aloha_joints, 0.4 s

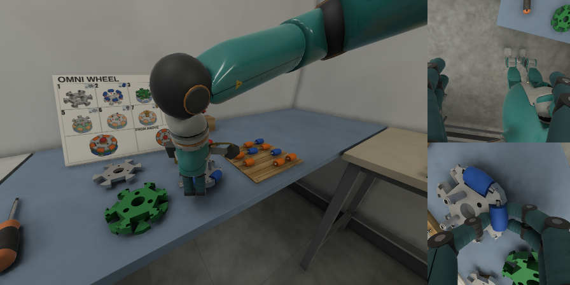R joints 76 56 -85 122 -127 88 127, 411 -205 37, 30 -25 -92, -71 59 -39, 17, tips 0 -18 145, 12 17 147, -12 17 147. L joints 128 79 -78 102 -54 109 -33, 361 239 453, 0 0 -100, 0 -100 0, 126, tips 0 75 145, 12 -74 147, -12 -74 147. Torso joints 481. Base. Head -40 26. Camera 178 -59 268, 69 -58 -43, -64 -77 0
[2.235, 1.376, -1.364, 1.781, -0.937, 1.905, -0.577, 1.00, 0.000, 0.075, 0.145, 0.012, -0.074, 0.147, -0.012, -0.074, 0.147, 1.318, 0.974, -1.480, 2.128, -2.212, 1.537, 2.221, 0.14, 0.000, -0.018, 0.145, 0.012, 0.017, 0.147, -0.012, 0.017, 0.147, 0.481, 0.000, 0.000, 0.000, -0.699, 0.448]

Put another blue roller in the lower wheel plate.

[2.235, 1.376, -1.364, 1.780, -0.937, 1.905, -0.577, 1.00, 0.000, 0.075, 0.145, 0.012, -0.074, 0.147, -0.012, -0.074, 0.147, 1.317, 0.975, -1.480, 2.128, -2.213, 1.536, 2.222, 0.18, 0.000, -0.021, 0.145, 0.012, 0.020, 0.147, -0.012, 0.020, 0.147, 0.481, 0.000, 0.000, 0.000, -0.698, 0.448]
